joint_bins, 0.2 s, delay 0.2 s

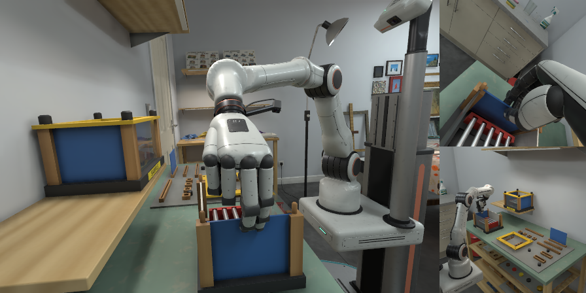R joints -33 21 77 17 74 -92, 526 459 144, 3 6 -100, -2 100 6, 0, tips 22 55 176, 34 75 178, 9 75 178, -14 61 80, -31 59 72. Torso joints 356. Base. Camera 599 813 342, -7 -98 -18, -100 8 -5

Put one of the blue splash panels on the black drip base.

128 128 128 128 128 128 6 128 126 128 128 131 128 128 130 128 128 128 128 128 128 128 128 128 128 128
